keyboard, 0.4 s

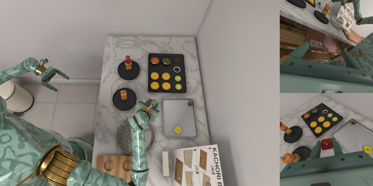R 79 886 325, 38 64 67, 87 -1 -49, 35. L -474 971 483, 84 33 -43, -30 -39 -87, 110. Base. Camera 1039, 1 92 40, 100 -1 0

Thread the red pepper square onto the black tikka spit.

R> a61 r18 w15 q16 x4
